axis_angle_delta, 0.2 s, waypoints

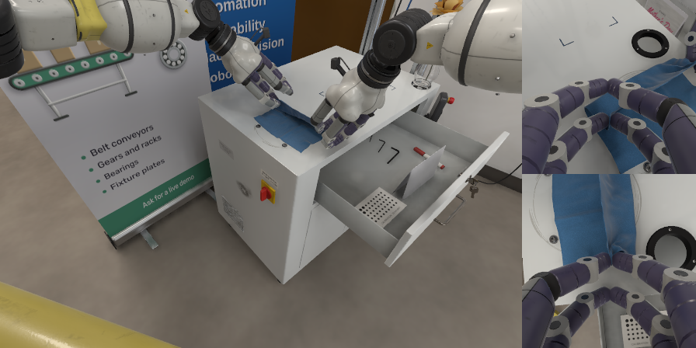R 845 19 900, 24 29 -92, 77 -64 0, 0, tips 29 -7 235, 29 16 235, -29 11 236, -29 -8 236. L 985 203 926, 29 -63 -72, -91 -41 0, 0, tips 30 7 235, 29 -12 236, -29 -11 236, -29 14 235. Camera 149 23 1403, 67 20 -71, 29 -96 0

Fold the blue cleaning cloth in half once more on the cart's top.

right position: -0.9 1.0 -0.6; rotation: -0.78 0.61 0.11 4.3; gripper: 0.0; thumb: 0.0 1.6 -0.8; index: 0.0 -2.3 -1.0; middle: 0.0 -2.3 -1.1; ring: 0.0 2.4 -1.2
left position: -1.4 1.2 -0.9; rotation: 0.51 0.35 -0.79 2.6; thumb: 0.0 -1.6 -0.7; index: 0.0 2.4 -1.1; middle: 0.0 2.4 -1.1; ring: 0.0 -2.3 -1.1
